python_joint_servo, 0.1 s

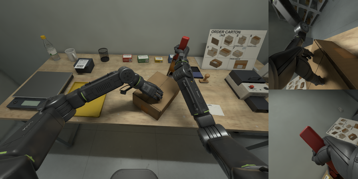R joints 34 20 -19 88 -40 -30 145, 721 -239 1163, 89 45 10, 43 -88 20, 0, tips 9 45 91, 18 31 74, 3 28 69, -7 21 68, -17 33 84. L joints 60 19 -68 91 90 -57 -85, 492 -100 997, 42 -40 -82, 65 76 -4, 72, tips 13 3 104, 18 -82 106, 3 -82 105, -11 -82 103, -23 -83 89. Torso joints 784. Base. Head 0 49. Camera 133 -1 1452, 66 0 -75, 0 -100 0
right.servo_j([0.600, 0.356, -0.331, 1.536, -0.699, -0.524, 2.533])
right.gripper.move(0.000)
right.move_thumb(0.009, 0.045, 0.091)
right.move_index(0.018, 0.031, 0.074)
right.move_middle(0.003, 0.028, 0.069)
right.move_ring(-0.007, 0.021, 0.068)
right.move_little(-0.017, 0.033, 0.084)
left.servo_j([1.050, 0.333, -1.182, 1.586, 1.566, -0.997, -1.477])
left.gripper.move(0.072)
left.move_thumb(0.013, 0.003, 0.104)
left.move_index(0.018, -0.082, 0.106)
left.move_middle(0.003, -0.082, 0.105)
left.move_ring(-0.011, -0.082, 0.103)
left.move_little(-0.023, -0.083, 0.089)
torso.move(0.784)
base.move(0.000, 0.000, 0.000)
head.move(0.000, 0.849)

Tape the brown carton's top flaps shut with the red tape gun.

right.servo_j([0.595, 0.360, -0.342, 1.560, -0.677, -0.552, 2.514])
right.move_thumb(0.008, 0.066, 0.072)
right.move_index(0.017, 0.026, 0.070)
right.move_middle(0.005, 0.023, 0.067)
right.move_ring(-0.007, 0.020, 0.067)
left.servo_j([1.045, 0.333, -1.187, 1.581, 1.564, -0.997, -1.479])
left.gripper.move(0.073)
left.move_thumb(0.022, 0.005, 0.104)
left.move_index(0.022, -0.081, 0.105)
left.move_middle(0.003, -0.081, 0.105)
left.move_ring(-0.011, -0.081, 0.102)
head.move(-0.002, 0.849)
